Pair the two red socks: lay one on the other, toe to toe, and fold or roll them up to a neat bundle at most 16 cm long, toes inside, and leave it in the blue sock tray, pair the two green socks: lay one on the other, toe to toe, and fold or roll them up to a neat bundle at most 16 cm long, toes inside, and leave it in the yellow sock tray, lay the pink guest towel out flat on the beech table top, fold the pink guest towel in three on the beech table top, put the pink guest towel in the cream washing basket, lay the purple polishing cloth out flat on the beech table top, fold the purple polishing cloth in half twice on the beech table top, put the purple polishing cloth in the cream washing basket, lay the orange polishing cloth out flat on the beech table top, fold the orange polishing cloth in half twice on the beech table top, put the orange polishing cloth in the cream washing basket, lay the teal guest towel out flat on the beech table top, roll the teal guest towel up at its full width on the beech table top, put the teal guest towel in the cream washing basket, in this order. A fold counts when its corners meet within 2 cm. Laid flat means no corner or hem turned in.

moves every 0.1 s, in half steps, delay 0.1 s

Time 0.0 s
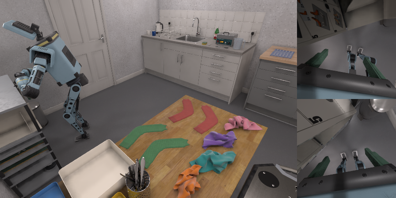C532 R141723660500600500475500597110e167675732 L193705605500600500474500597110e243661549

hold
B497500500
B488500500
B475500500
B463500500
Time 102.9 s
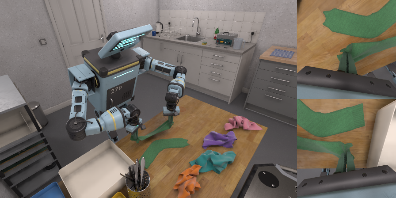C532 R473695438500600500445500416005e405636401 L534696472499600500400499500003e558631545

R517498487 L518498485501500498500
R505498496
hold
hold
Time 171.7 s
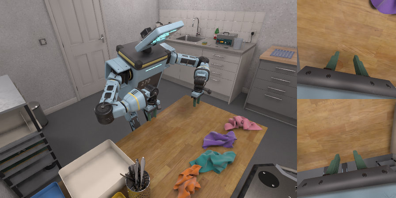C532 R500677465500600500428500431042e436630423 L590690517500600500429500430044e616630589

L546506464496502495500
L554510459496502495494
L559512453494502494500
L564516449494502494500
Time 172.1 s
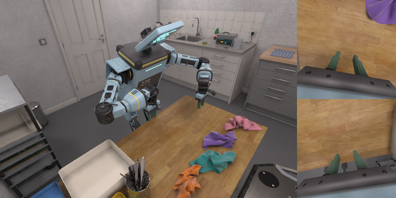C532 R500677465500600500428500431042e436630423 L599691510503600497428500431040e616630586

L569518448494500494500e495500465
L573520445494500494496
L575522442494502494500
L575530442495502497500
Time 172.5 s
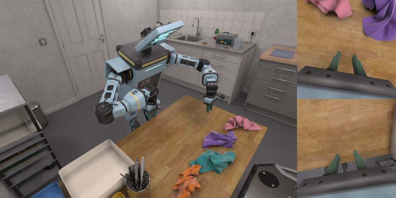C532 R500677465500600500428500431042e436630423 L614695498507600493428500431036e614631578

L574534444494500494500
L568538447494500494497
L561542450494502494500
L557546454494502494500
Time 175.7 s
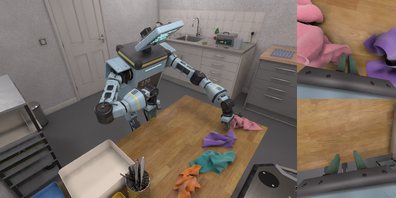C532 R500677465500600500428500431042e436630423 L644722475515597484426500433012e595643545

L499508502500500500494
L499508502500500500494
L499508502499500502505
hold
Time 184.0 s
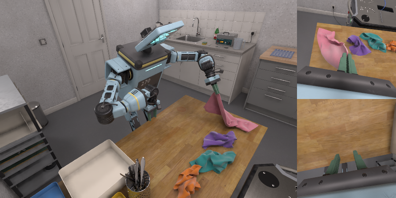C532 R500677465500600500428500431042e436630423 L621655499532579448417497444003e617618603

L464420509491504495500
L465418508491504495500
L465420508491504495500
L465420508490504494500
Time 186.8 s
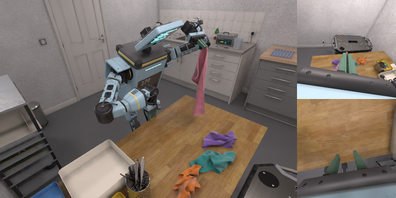C532 R500677465500600500428500431042e436630423 L589572502539543418410500457003e614586596

hold
hold
hold
hold
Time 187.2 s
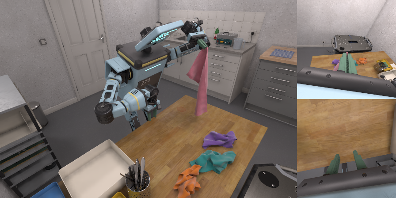C532 R500677465500600500428500431042e436630423 L589572502539543418410500457003e614586596

hold
hold
hold
hold
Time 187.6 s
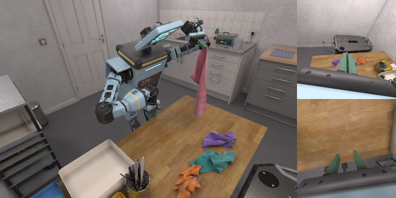C532 R500677465500600500428500431042e436630423 L589572502539543418410500457003e614586596

hold
hold
hold
hold
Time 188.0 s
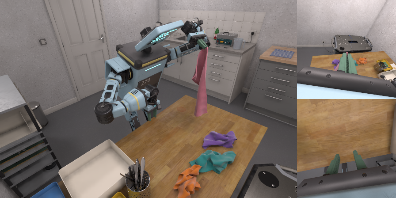C532 R500677465500600500428500431042e436630423 L589572502539543418410500457003e614586596

hold
hold
hold
hold
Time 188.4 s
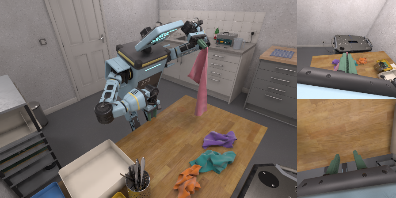C532 R500677465500600500428500431042e436630423 L589572502539543418410500457003e614586596

hold
hold
hold
hold
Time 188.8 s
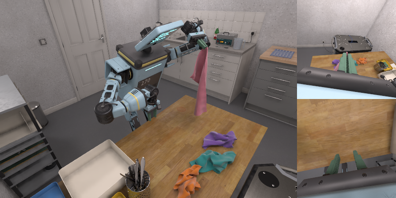C532 R500677465500600500428500431042e436630423 L589572502539543418410500457003e614586596

hold
hold
hold
hold
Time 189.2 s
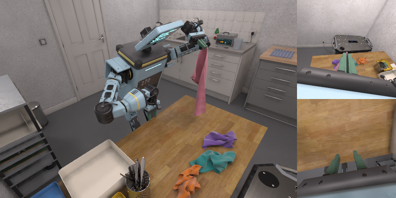C532 R500677465500600500428500431042e436630423 L589572502539543418410500457003e614586596

hold
hold
hold
hold
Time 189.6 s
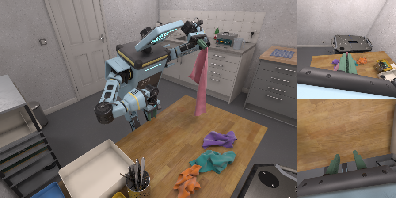C532 R500677465500600500428500431042e436630423 L589572502539543418410500457003e614586596

hold
hold
hold
hold
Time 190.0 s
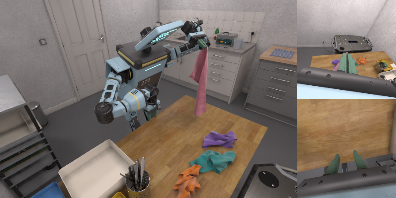C532 R500677465500600500428500431042e436630423 L589572502539543418410500457003e614586596

hold
hold
hold
hold
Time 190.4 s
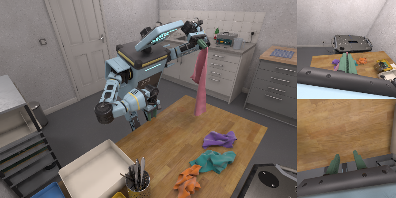C532 R500677465500600500428500431042e436630423 L589572502539543418410500457003e614586596

hold
hold
hold
hold
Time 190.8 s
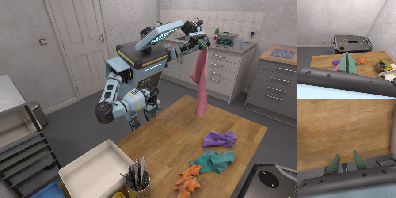C532 R500677465500600500428500431042e436630423 L589572502539543418410500457003e614586596

hold
hold
hold
hold
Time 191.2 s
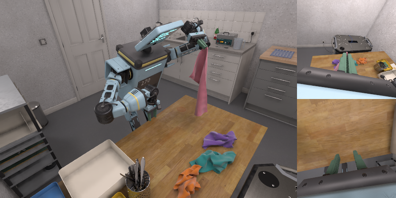C532 R500677465500600500428500431042e436630423 L589572502539543418410500457003e614586596

hold
hold
hold
hold
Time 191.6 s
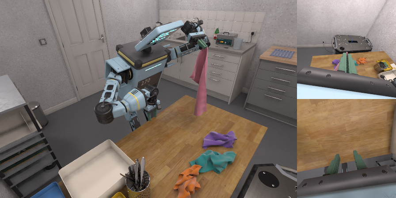C532 R500677465500600500428500431042e436630423 L589572502539543418410500457003e614586596

hold
hold
hold
hold
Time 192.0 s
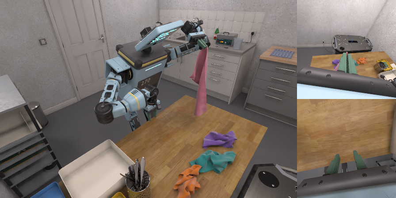C532 R500677465500600500428500431042e436630423 L589572502539543418410500457003e614586596

hold
hold
hold
hold
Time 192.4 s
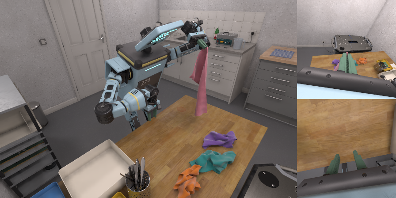C532 R500677465500600500428500431042e436630423 L589572502539543418410500457003e614586596

hold
hold
hold
hold
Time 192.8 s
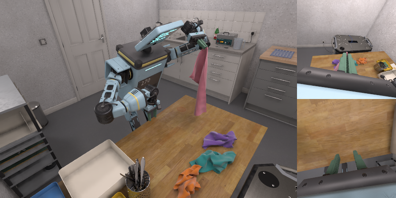C532 R500677465500600500428500431042e436630423 L589572502539543418410500457003e614586596

hold
R513490494498492492504
R528480488495484481500
R533472487495482476500
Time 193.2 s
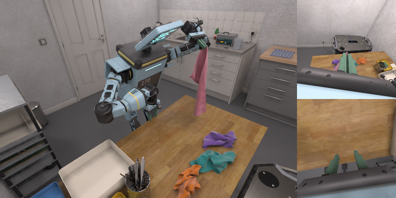C532 R502676464504600499431502428046e436629423 L589572502539543418410500457003e614586596

R535468488494482478500
R537462489494482478500
R539458493494482478500
R541452496494482478500
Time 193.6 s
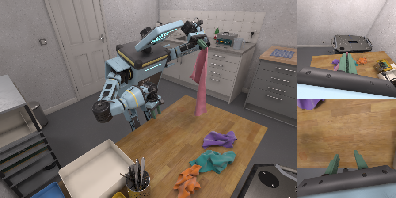C532 R510668462521598496442509419046e434627423 L589572502539543418410500457003e614586596

R545448503495480476500
R548444509495480476500
R549438512494482478500
R547436515494482478500
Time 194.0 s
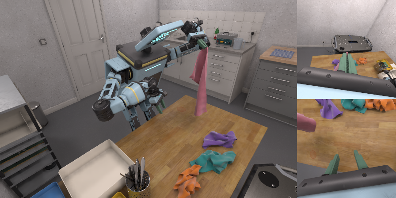C532 R520657463538593497456514411046e436624422 L589572502539543418410500457003e614586596

R544434521495482476504
R542436524495482476500
R544438528492482477500
R544438532494482478500
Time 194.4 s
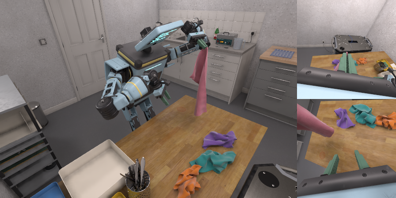C532 R529643467553585499471517406050e442621421 L589572502539543418410500457003e614586596

R542436536494482478500e539478497
R541436540495482476500
R540440542495482476500
R540444542495480476500
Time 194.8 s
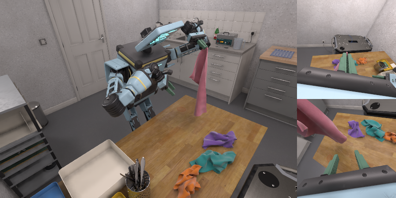C532 R537631474564576503485516402050e451617421 L589572502539543418410500457003e614586595

R540450542494480478500
R539454541494482478500
R539456541495482476504
R538460538495482476500
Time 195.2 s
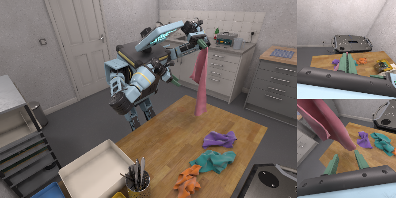C532 R546619484576564510503512401051e460614422 L589572502539543418410500457003e614586595

R539468536494482478500
R539476532494482478500e524508507
R539484529495480476500
R536494525495482476500
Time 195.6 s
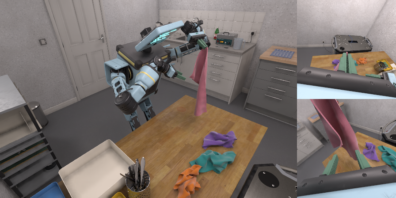C532 R555612492584551519519506402054e467615424 L589572502539543418410500457003e614586595

R532502521494484478503
R519502511496488486500 L500500500
R505500503499496495496
hold
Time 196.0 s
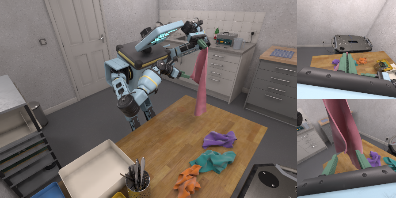C532 R560612495587541527529500404055e469621425 L589572502539543418410500457003e614586596

hold
hold
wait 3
R501500498
hold
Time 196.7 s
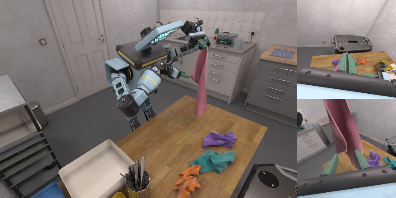C532 R560612495588541526529500404052e469621425 L589572502539543418410500457003e614586596

hold
hold
R511508504500500500497
R527516509500500500490
R540520511500500500495
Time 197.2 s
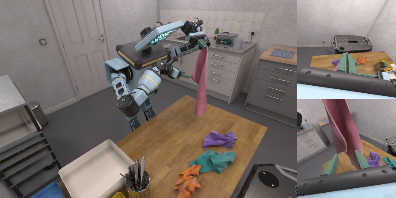C532 R561613495588541526529500404049e470621425 L589572502539543418410500457003e614586596

R544520512
R540520511500500500496
R532518509
R518510506
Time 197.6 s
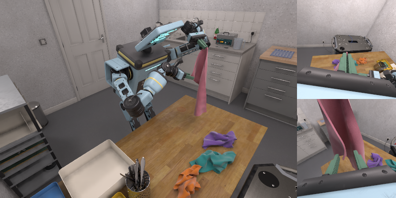C532 R570617498587541526529500404040e477625428 L589572502539543418410500457003e614586596

hold
hold
R498500499500500500490
hold
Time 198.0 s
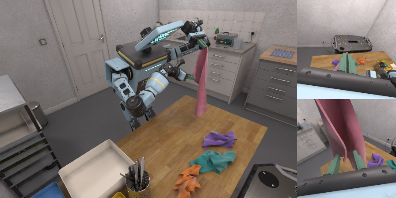C532 R572618498587541526529500404040e478625429 L589572502539543418410500457003e614586596

R500500500500500500490
hold
R500500500500500500490
hold
